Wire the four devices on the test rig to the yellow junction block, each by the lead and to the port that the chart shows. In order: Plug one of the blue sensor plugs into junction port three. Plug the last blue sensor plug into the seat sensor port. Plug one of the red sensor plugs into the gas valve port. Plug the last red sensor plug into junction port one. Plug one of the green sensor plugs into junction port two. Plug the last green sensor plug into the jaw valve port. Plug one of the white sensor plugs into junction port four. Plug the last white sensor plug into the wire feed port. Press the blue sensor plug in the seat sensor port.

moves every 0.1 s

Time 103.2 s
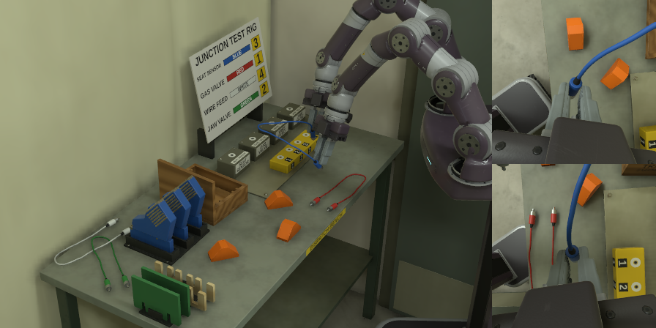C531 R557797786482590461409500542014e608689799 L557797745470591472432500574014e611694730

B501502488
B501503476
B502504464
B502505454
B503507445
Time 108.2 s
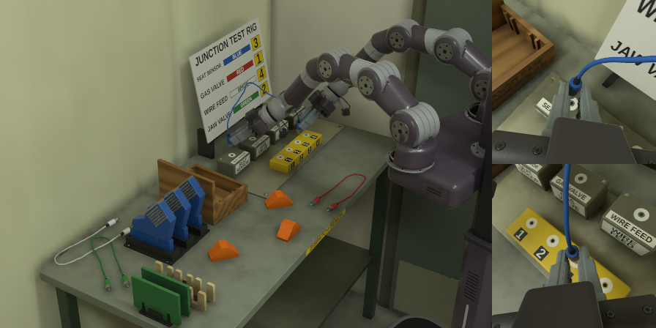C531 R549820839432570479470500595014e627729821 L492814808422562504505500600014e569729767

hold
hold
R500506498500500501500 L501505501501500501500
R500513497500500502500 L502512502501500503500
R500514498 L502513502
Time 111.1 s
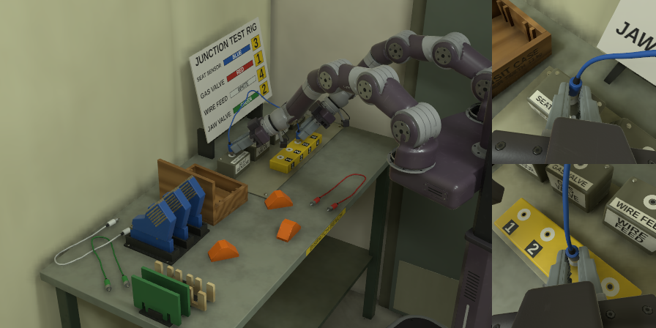C531 R549829838430568479470499595014e626738822 L493822809419558504504499600014e569739769

R502509499 L502511499
R502509499 L502511499
R502510499 L502512499
R502511500 L502513499
R502509500 L502514499
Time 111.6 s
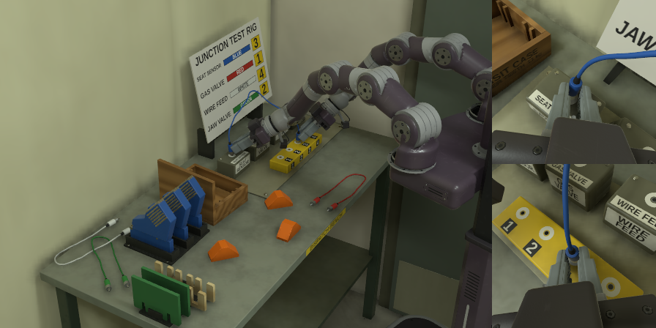C531 R549830838429567478470499595014e626740822 L493822809418557504504499600014e569740769

R502509500 L502514498
hold
hold
R502506500 L502511498
R502503499 L501508498
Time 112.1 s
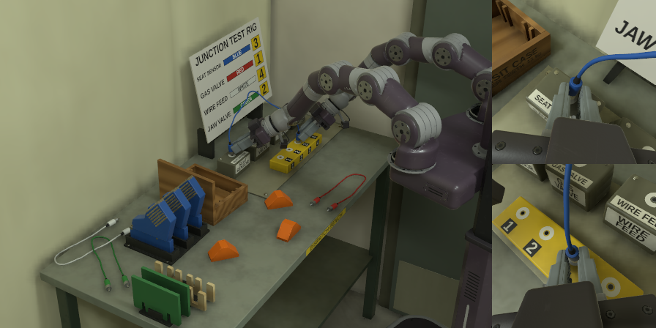C531 R549830838430568478470499595014e626740822 L493822810418557504504499600014e570740769

R502500499 L501506498
R502499499 L501504498
R502498499
hold
hold
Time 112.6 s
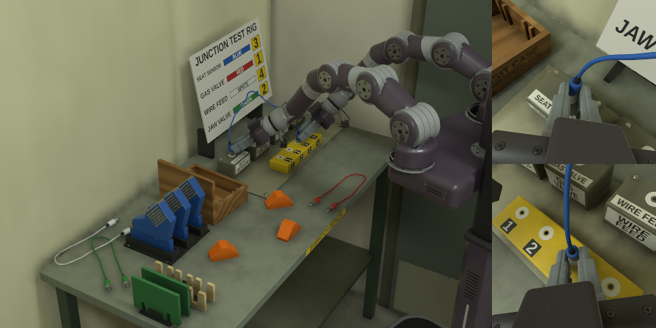C531 R549830838431569479470500595014e626739822 L493822810419559504504500600014e569739769

R502499499 L503503498500500502500
R502500500 L504502498500500505500
Re500503501 L505501498500500505500e502504504
L505501498500500503500
L503501499500500502500
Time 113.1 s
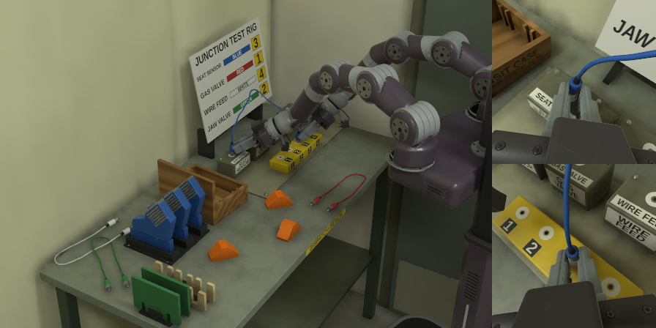C531 R549830838431569478470500595014e626739822 L494822809415552504505499600014e571740770

hold
L501503498500500499500
L501505498500500498500
L501507498
L500509498499500497500
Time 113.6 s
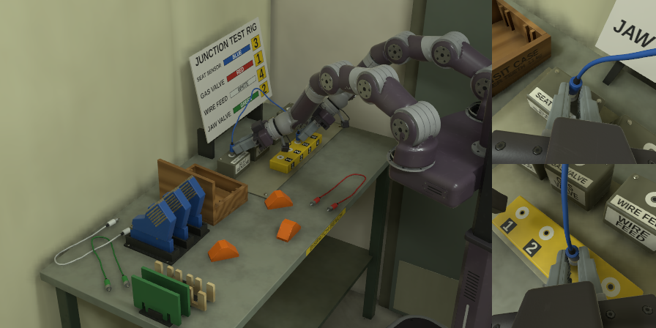C531 R549830838430569479470500595014e626739822 L494823809414551504504499600014e571741770

L500509498499500496500
L499508498500500495500
L499508498500500494500
L499507498500501495500
L499506498500501495500
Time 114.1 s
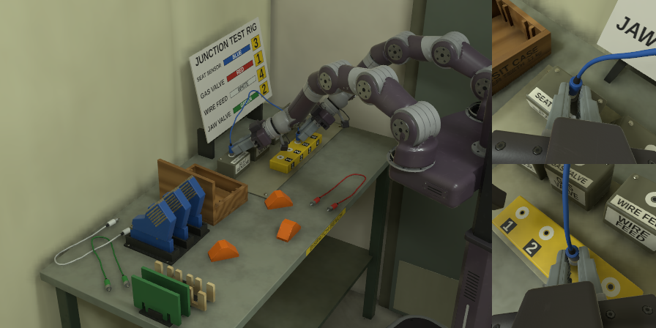C531 R549830838431569478470500595014e626739822 L494824809417556504505499600014e570740770

L499505499499500495500
L498505499499500495500
L498506499500500496500
hold
L498506499500501497500
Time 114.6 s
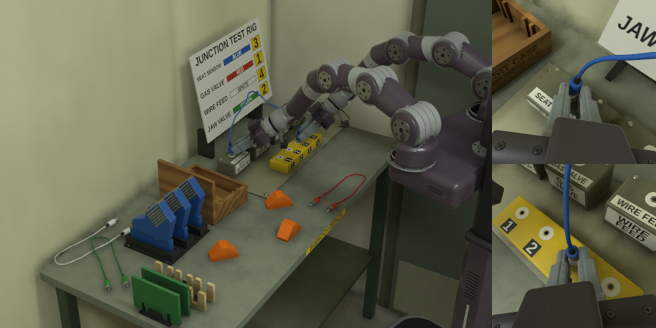C531 R549830838430569479470499595014e626740822 L493823809420559504504500600014e569739770

hold
hold
L498506499500500497500
L497506499500500496500
L497506499500500495500
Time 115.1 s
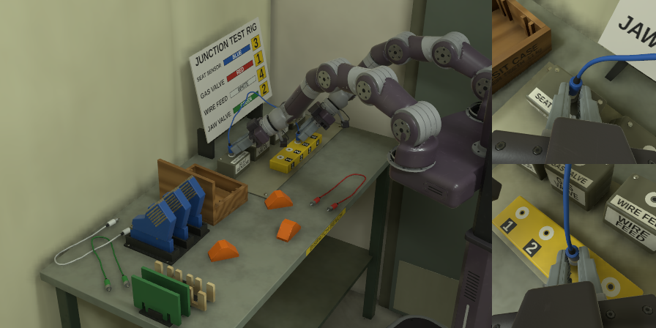C531 R549830838430568479470499595014e626740822 L493823809422562504504499600014e568738769

L497507499500501495500
L496507499500501496500
L496507499500500495500
L496507499500500495500
L496508499500501496500
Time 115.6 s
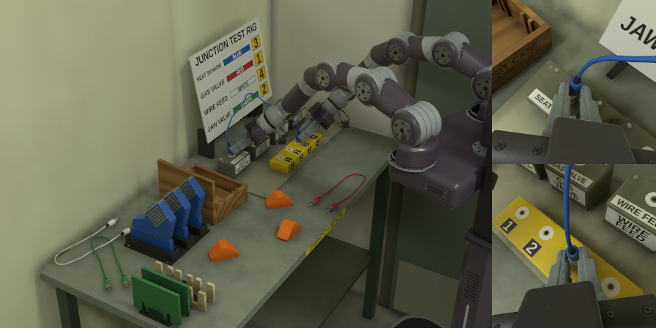C531 R549830838430568479470499595014e626740822 L492823810425566503504499600014e567737769

L496508499500501497500
hold
hold
hold
hold
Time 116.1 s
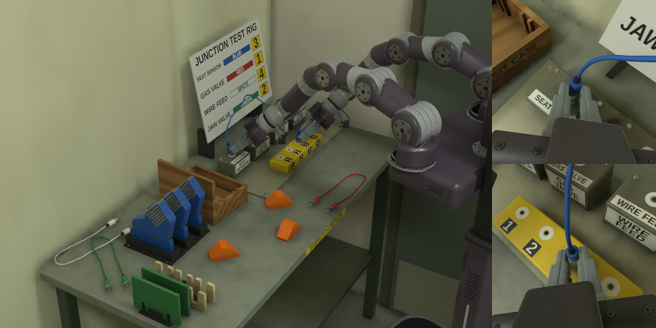C531 R549830838430568479470499595014e626740822 L492823810426567503504500600014e567737769

hold
L498507498500500500500
L503503497500500510500
L509498497501500519500
L511497498501500514500
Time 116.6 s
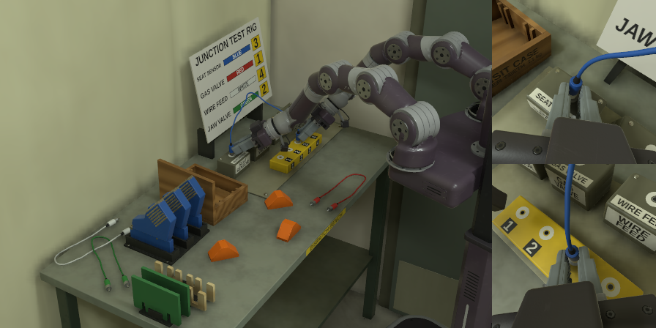C531 R549830838431569478470500595014e626739822 L494823809414551504505499600014e570740770

L509497499500500505500
hold
hold
L503499499
L502501499
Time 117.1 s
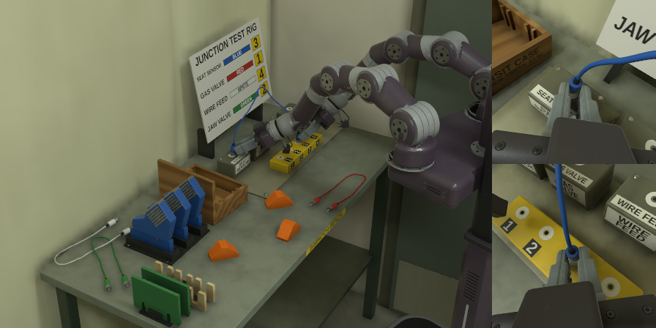C531 R549830838431569478470500595014e626739822 L495823809413550504505499600014e572741770

L502503499
L502505499
L501505499
L500505499
L499505499
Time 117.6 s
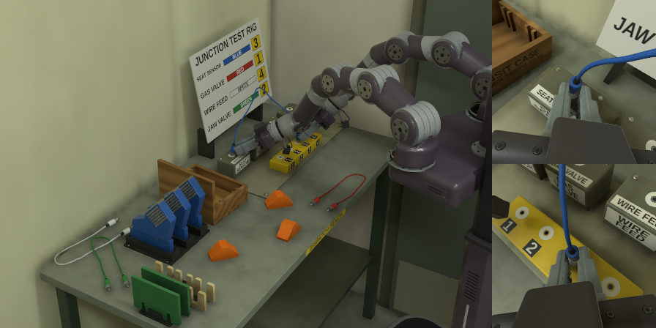C531 R549830838431569479470500595014e626739822 L495823809413549504504500600014e572742771

L498505499500500497500
L497505499500500495500
L498505499500501494500
L498504499500501494500
L498504499500500495500
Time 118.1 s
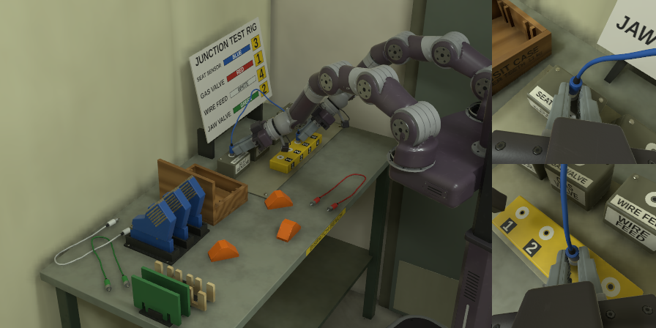C531 R549830838431569479470500595014e626739822 L494824809416554504505499600014e570741770

L498504499500500495500
L498505499499501495500
hold
L499505499500500498500
hold
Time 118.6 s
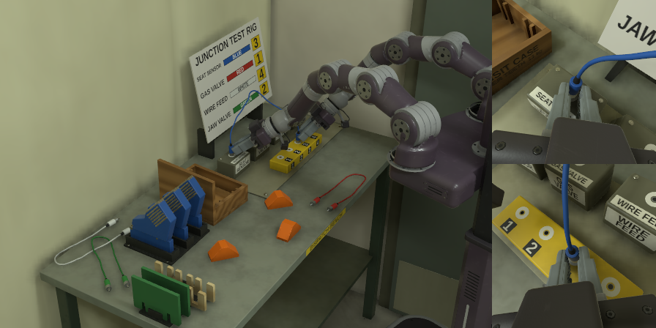C531 R549830838430569479470500595014e626739822 L494824809418558504504500600014e570740770

hold
L500505499500501501500
L501504499500501502500
L501501499500500501500
L501499499
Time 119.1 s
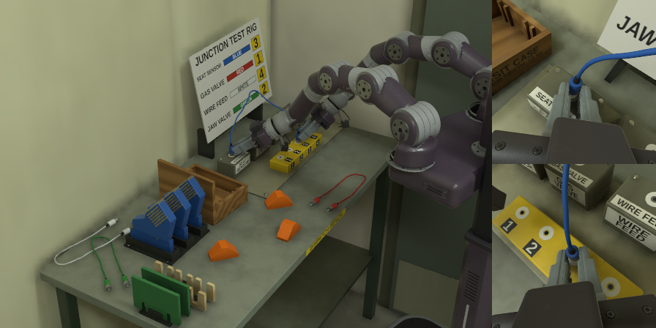C531 R549830838431569478470500595014e626739822 L494824809417555504504500600014e570740770

hold
hold
R502500499500500500521 L501499499500500500522
hold
hold
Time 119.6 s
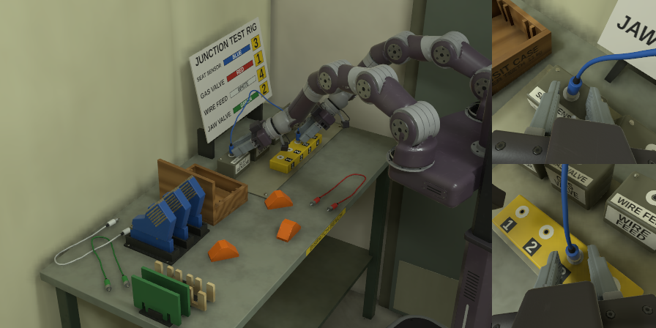C531 R549830838431569478470500595035e626739822 L494824809417556504505500600036e570740770

L501498499
R502497499 L502497499
R510488502 L511488499
R520477506 L521477498
R529467508 L530466498
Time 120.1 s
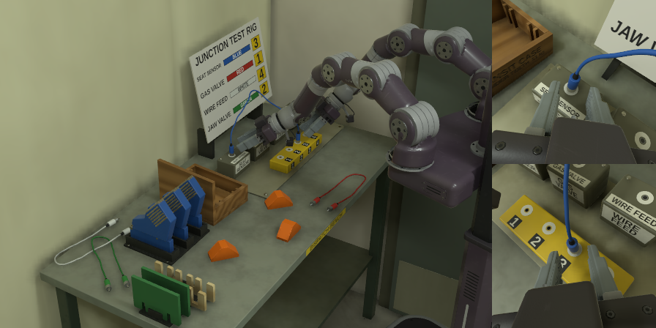C531 R555824840431569478470500595035e629733823 L500817809417556504505499600036e573734770

R535461509 L536460498
R537459510 L538458498
R536459510500500499500 L537459497499500500500
R532463507501502497500 L534460497499502498500
R527468502501505495500 L531463497499504495500
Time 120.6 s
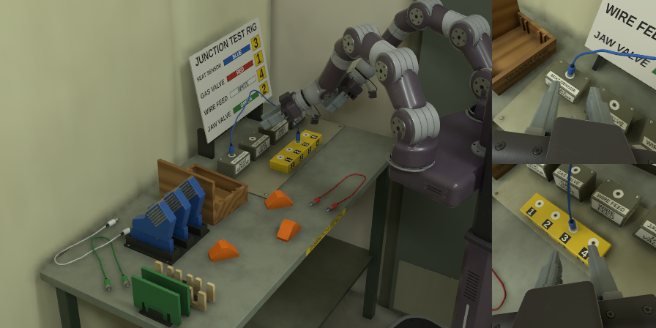C531 R573804845431570481473499596035e641711823 L519796808418557507508500600036e585711767

R520479495501509492500 L525473497499507492500
R515488490502513489500 L519484496498510489500
R511494486502514488500 L515492495497512487500
R509497486501515488525 L513495495497513487524
R509498486500515488500 L513497495497513487500
